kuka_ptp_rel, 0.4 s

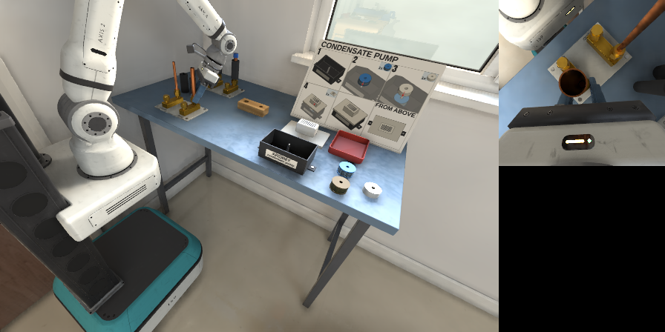R joints 13 18 115 12 75 18, 415 -33 852, -40 30 -87, 60 80 0, 29. Torso joints 335. Camera -177 -624 1222, 67 36 -64, 54 -84 9

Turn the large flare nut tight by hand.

PTP_REL {A1 0.13, A2 -0.15, A3 0.26, A4 0.36, A5 -0.27, A6 0.31}
GRIP(21.6)
